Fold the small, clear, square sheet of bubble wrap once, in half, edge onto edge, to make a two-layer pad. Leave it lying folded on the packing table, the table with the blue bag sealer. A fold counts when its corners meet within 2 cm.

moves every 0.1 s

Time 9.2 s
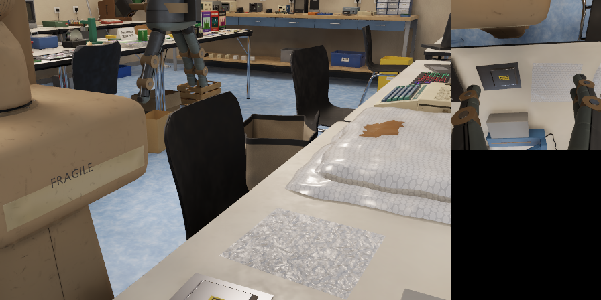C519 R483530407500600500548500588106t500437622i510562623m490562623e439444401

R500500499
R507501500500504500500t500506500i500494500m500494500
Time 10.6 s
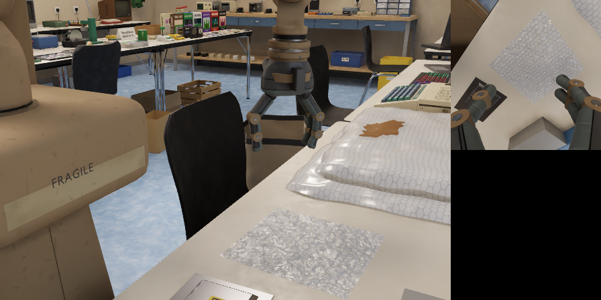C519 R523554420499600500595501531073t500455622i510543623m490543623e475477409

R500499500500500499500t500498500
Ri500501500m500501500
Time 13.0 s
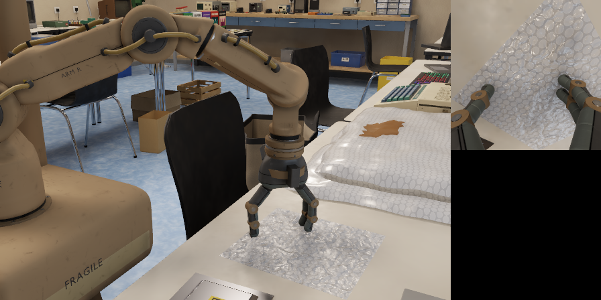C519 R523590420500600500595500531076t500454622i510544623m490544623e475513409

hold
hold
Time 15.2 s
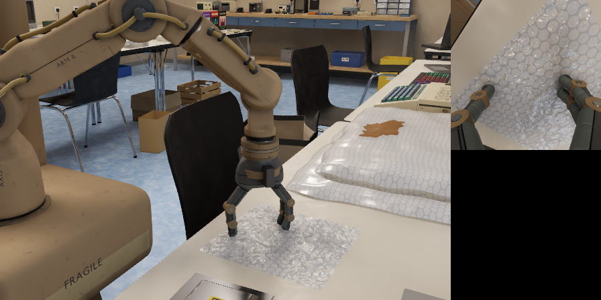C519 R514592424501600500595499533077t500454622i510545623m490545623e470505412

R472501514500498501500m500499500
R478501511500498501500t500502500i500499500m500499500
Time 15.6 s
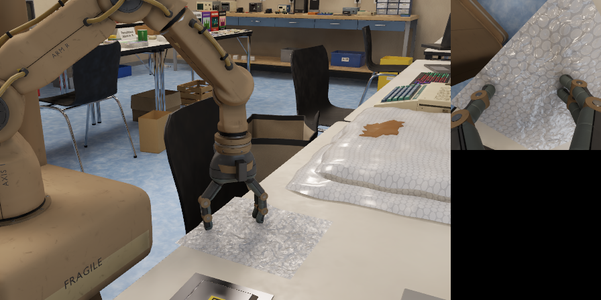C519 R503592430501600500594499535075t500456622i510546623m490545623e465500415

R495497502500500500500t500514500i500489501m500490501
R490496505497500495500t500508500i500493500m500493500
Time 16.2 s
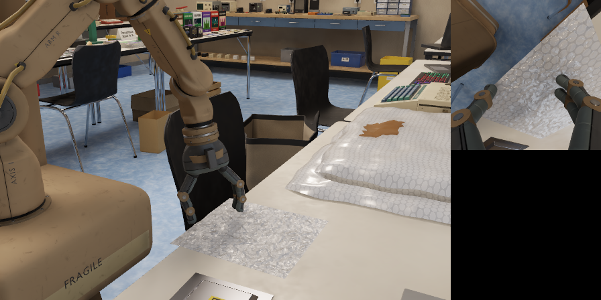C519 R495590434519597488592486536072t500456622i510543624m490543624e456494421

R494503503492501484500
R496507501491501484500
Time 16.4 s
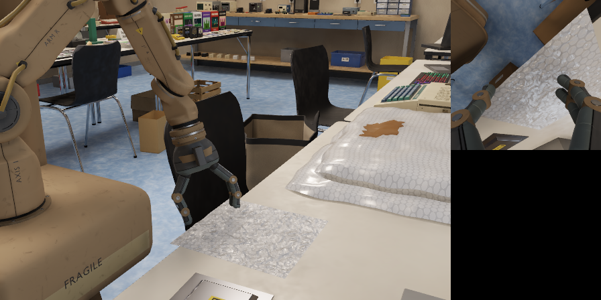C519 R494591435531593482590477537074t500455622i510544623m490544624e453494425

R497509501492501486500
R499506501496500491500
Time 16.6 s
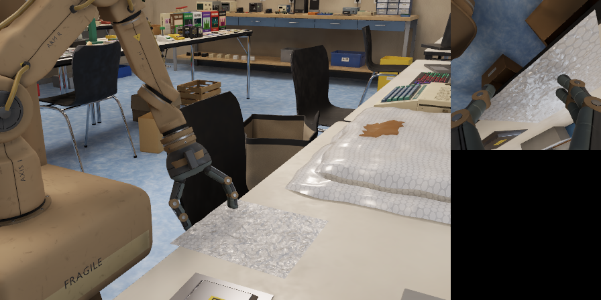C519 R493593436541588476587470538075t500455622i510544623m490544624e452496429

R500502500i500501500
hold
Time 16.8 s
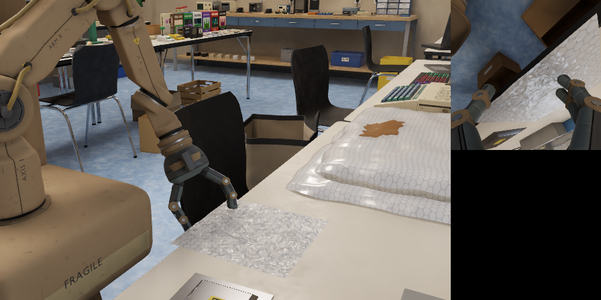C519 R493593436544587475586468539075t500455622i510544623m490544624e452497431

hold
hold
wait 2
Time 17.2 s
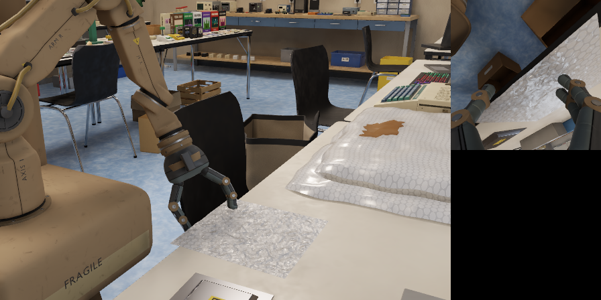C519 R493593436543587475586468539075t500455622i510545624m490544624e452497430

R501500498
hold
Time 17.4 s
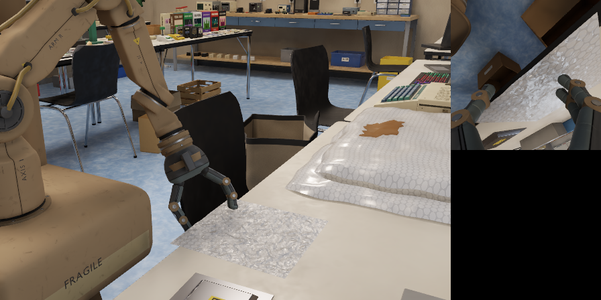C519 R493593436543587476586468539075t500455622i510545624m490544624e452497430

R500500498
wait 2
Ri500487500m500484500
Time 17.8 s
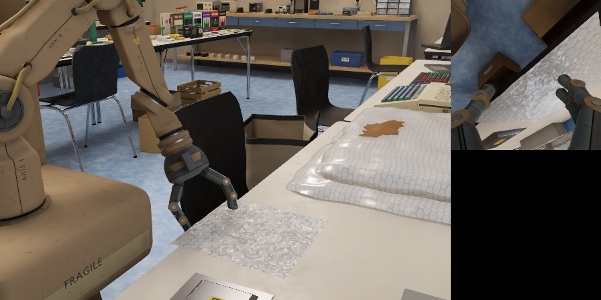C519 R493593436543587476586468539075t500455622i510544624m490544624e452497430

Rm500480501
Rm500478499
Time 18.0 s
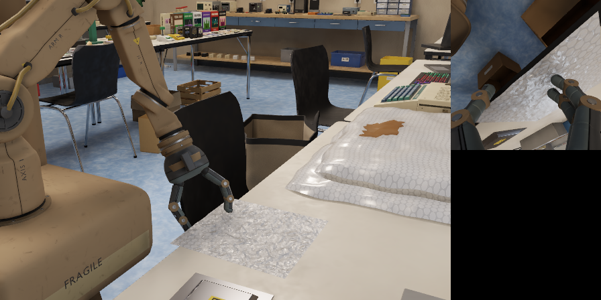C519 R493593436543587476586468539063t500455622i510534624m490530624e452497430

Rm500480498
Rm500481497
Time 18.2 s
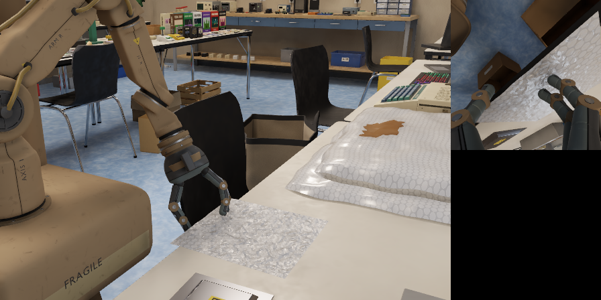C519 R493593436543587475586468539057t500454622i510532624m490519623e452497430

Rm500482497
Rm500485497
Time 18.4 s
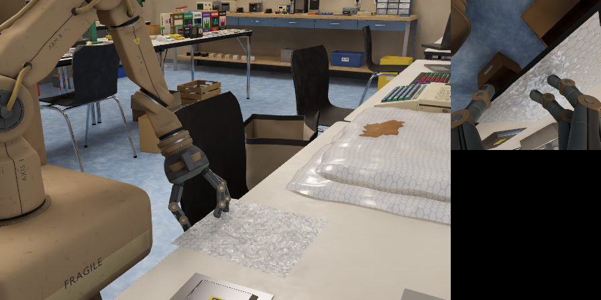C519 R493593436543587476586468539051t500454622i510532624m490508621e452497430

Rm500490497
hold
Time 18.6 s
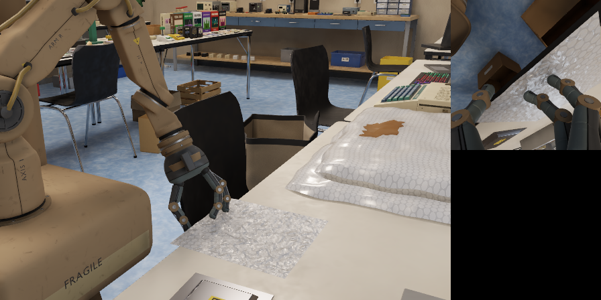C519 R493593436543587475586468539048t500454622i510532624m490502620e452497430

hold
R500501498
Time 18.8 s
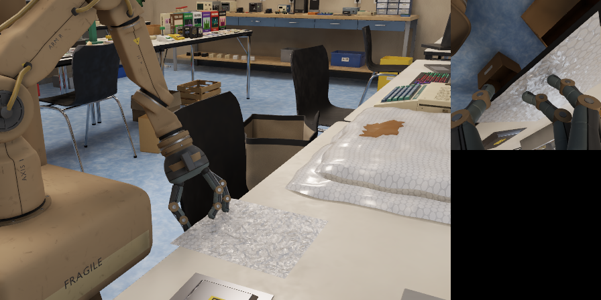C519 R493593436543587476586468539048t500454622i510532624m490501619e452497430

R499502497500499500500
R499503496
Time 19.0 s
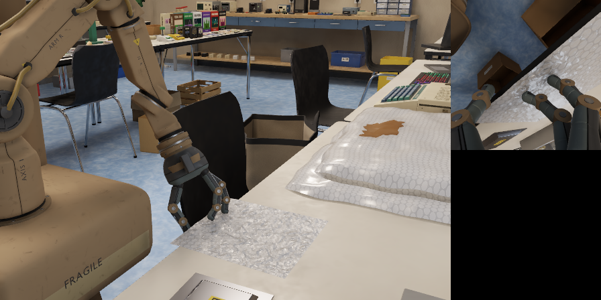C519 R493594435544587476586468540048t500454622i510532624m490501619e452497430

hold
R500502498
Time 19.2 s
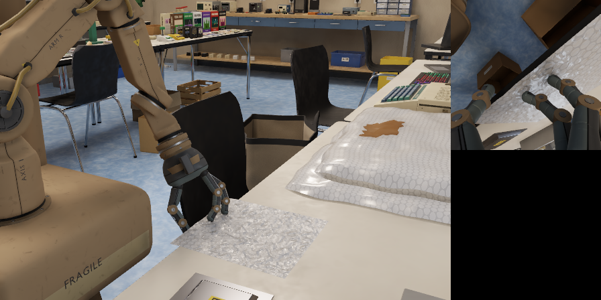C519 R493594435544587476586468540048t500454622i510532623m490501619e452497430

R500503499i500499499
R500500499
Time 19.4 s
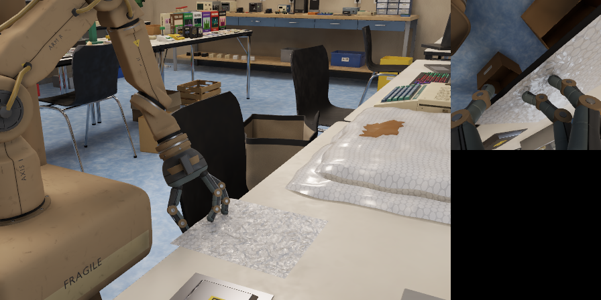C519 R493594435544587476586467539048t500454622i510533623m490501619e452497431

Ri500498499
hold
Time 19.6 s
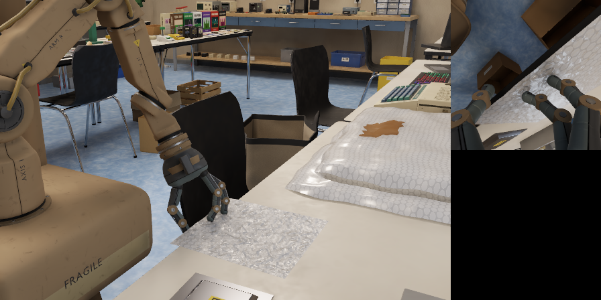C519 R493594435544587476586468540047t500454622i510532623m490501619e452497430

Ri500500501
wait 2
Rt500509500
Rt500525500
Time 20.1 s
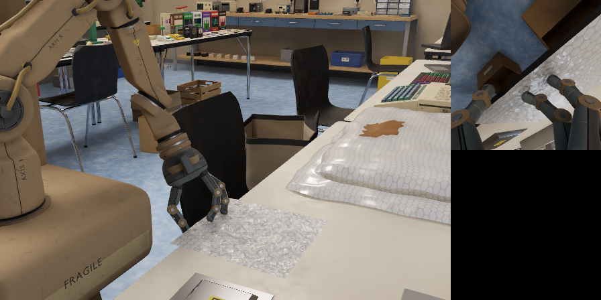C519 R493594435544587476586468540046t500456622i510532623m490501619e452497430

Rt500526501i500501501
Rt500524500
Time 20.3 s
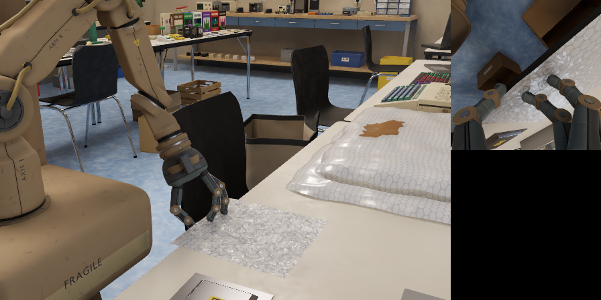C519 R493594435544587476586468540029t500473623i510532623m490501619e452497430

Rt500522498i500501500
hold
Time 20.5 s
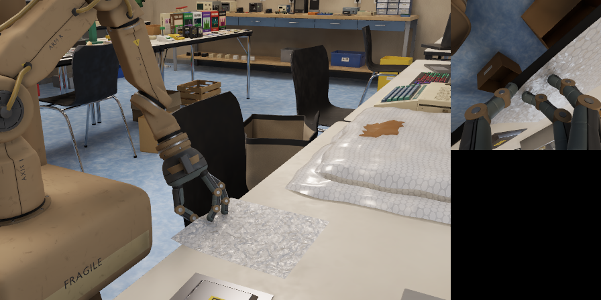C519 R493594435544587476586468540020t500483623i510533624m490501619e452497430

Ri500499498
hold
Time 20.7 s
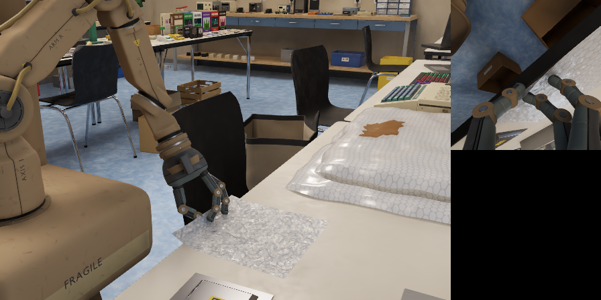C519 R493594435544587476586468540010t500492622i510533623m490501619e452497430

Rt500507497i500498499
Rt500509496i500500501
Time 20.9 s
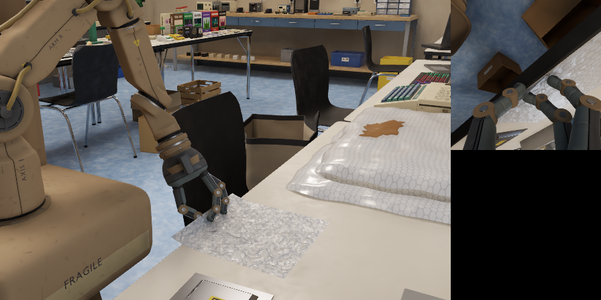C519 R493594435544587476586468540009t500493622i510531622m490501619e452497430

Rt500510495
Rt500512494m500498500
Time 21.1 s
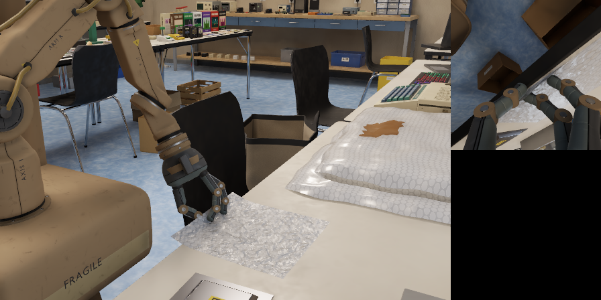C519 R493594435544587476586468539008t500494621i510532623m490502619e452497430

Rt500512493i500501501m500498500
hold
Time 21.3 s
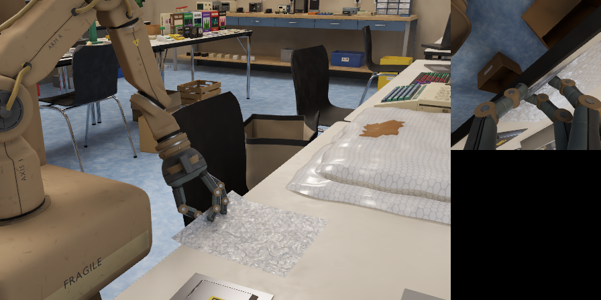C519 R492594435544587476586468539008t500495621i510532623m490503620e452497430

R503498498t500510494m500498499
R505492497501501501500t500508495
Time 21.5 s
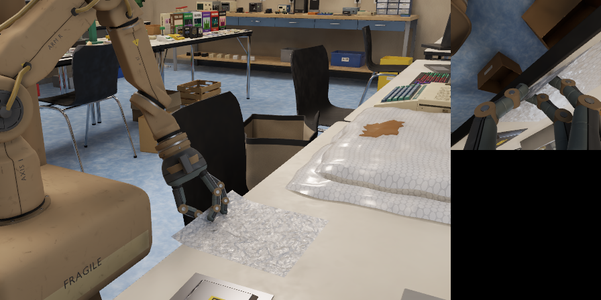C519 R493594435543587476586468539008t500496621i510533624m490503620e452497430

R507485495502503503500t500508496i500499500
R511482491505502509500t500505498
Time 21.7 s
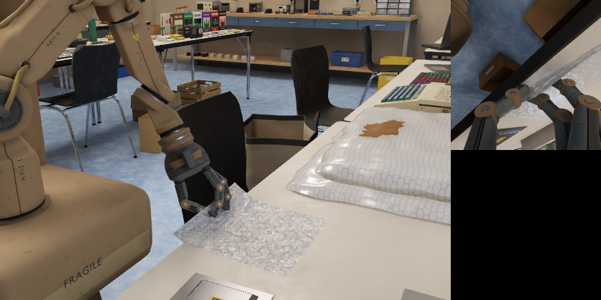C519 R494591434541588476588469537006t500498619i510533624m490504620e452495428

R514482490508501514500t500499501
R516481491509500515500t500498501
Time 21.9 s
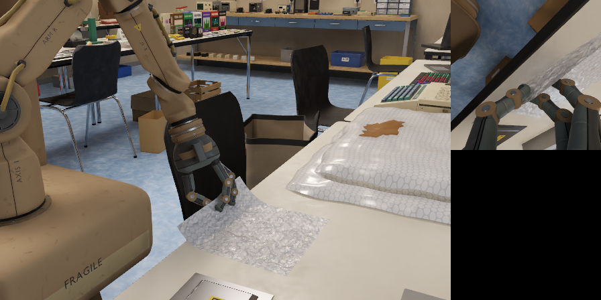C519 R497587432531593481591477534006t500498619i510532624m490505621e453492422

R517481490509500515500
R518484489510500516500t500498501
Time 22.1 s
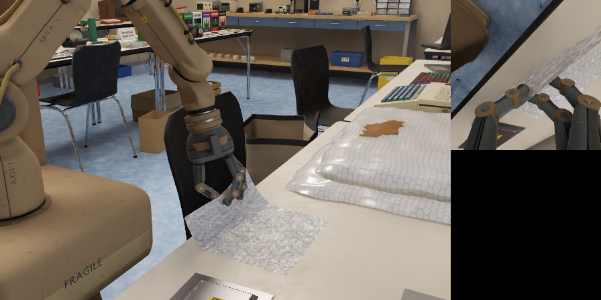C519 R500583430520597488593485533007t500497620i510532624m490504620e455491417

R521487487510499516500
R525490485509499515500
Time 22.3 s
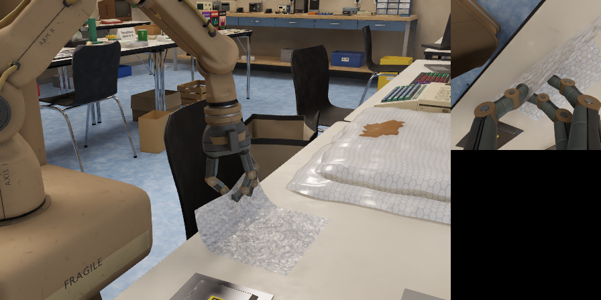C519 R505580428508600495595494532008t500496621i510532624m490504620e459493413

R528493483507499512500
R531495481503499503500
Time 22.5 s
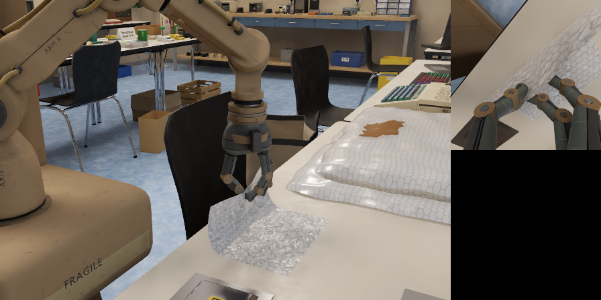C519 R511578424498600501595501532008t500495621i510532624m490503620e465498410

R532498480498499495500
R529502481496500493500
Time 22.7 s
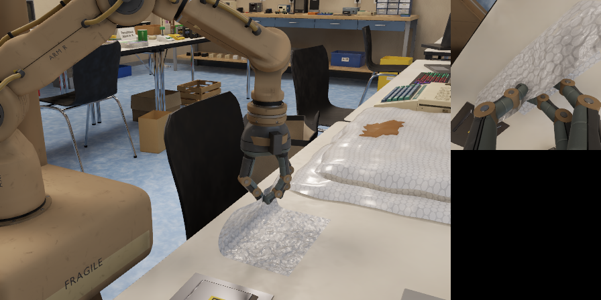C519 R516577421499600502595500532008t500495621i510532624m490503620e469502409

R524505485496500493500
R514504491
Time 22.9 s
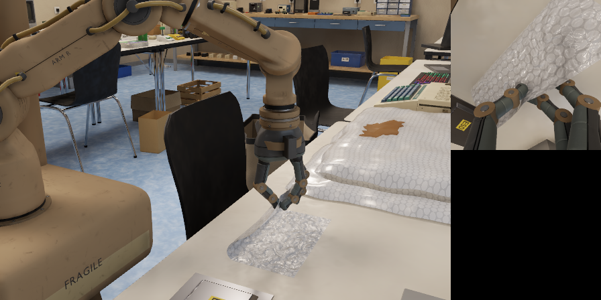C519 R523579417505600498595496532008t500495621i510532624m490503620e471505408

hold
R500499499499500499500
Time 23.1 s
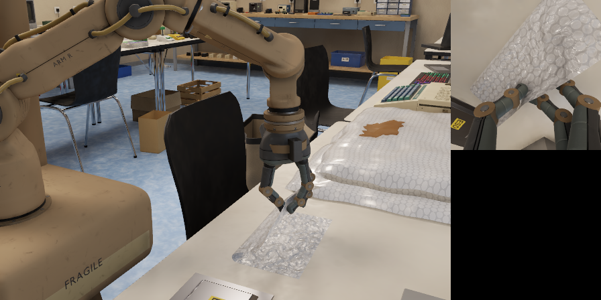C519 R524579416506600497594495532008t500495621i510532624m490503620e471505408

hold
hold
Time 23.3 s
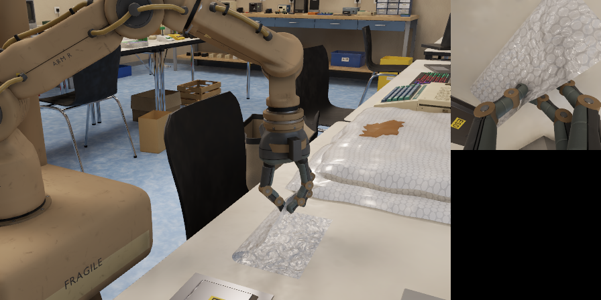C519 R524579416507600497594495532008t500495621i510532624m490503620e471505408

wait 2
R499500500
hold
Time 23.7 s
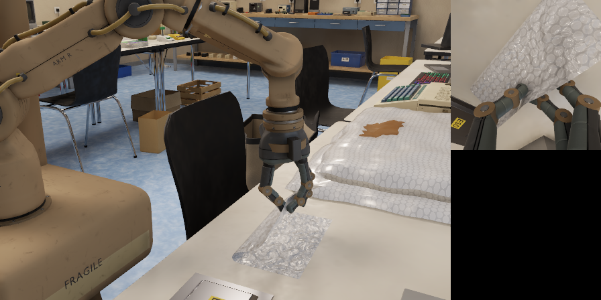C519 R524579416507600497594495532008t500495621i510532624m490503620e471505408

hold
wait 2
R502500499500499500500
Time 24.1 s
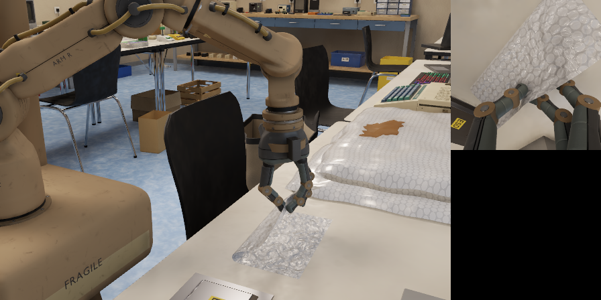C519 R524579416507600497594495532008t500495621i510532624m490503620e471505408

R511504496500495499500
R520509493499491499500
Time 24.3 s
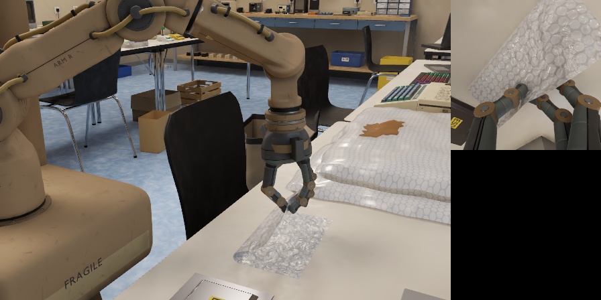C519 R526580416507600497593494535008t500495621i510532624m490503620e472507408

R520516492499493499500
R516522493499497498500
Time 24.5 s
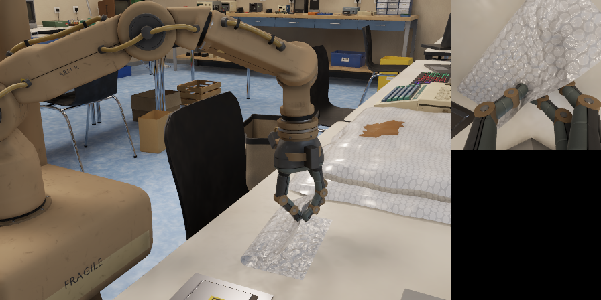C519 R531583414508600496591494541008t500495621i510532624m490503620e475513407

R511521495
R506517497
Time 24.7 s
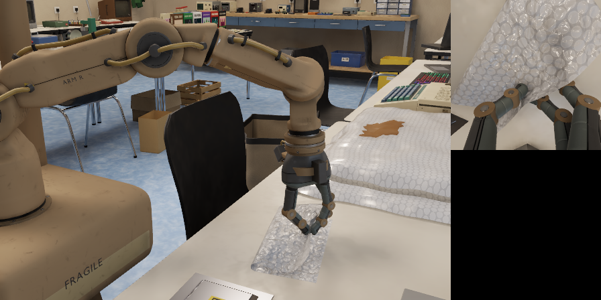C519 R534588413509600496591494542008t500495621i510532624m490503620e477518407

R503509498
hold
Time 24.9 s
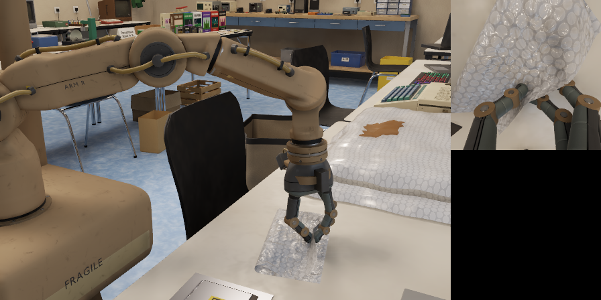C519 R534590413509599496591493542008t500495621i510532624m490503620e478520407

R499500499
hold
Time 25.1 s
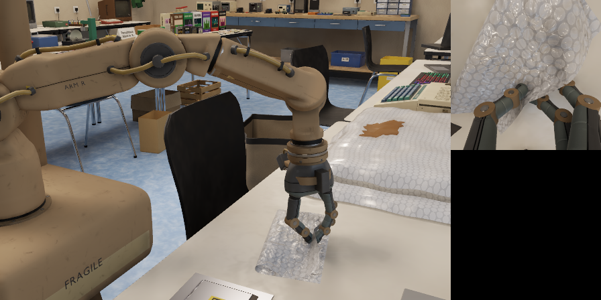C519 R534590413509599496591493542008t500495621i510532624m490503620e478520407

hold
Rt500487501i500485499m500515503
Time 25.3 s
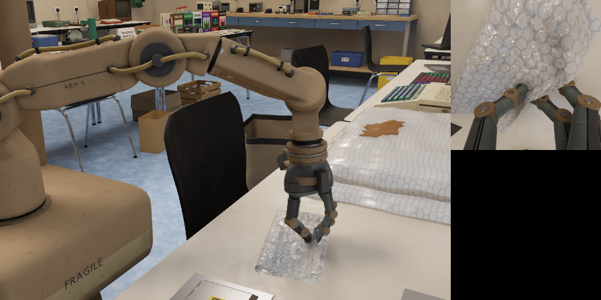C519 R534590413509599496591493542008t500495621i510532624m490503620e478520407

Rt500478501i500490499m500524503
Rt500474500i500498499m500528502
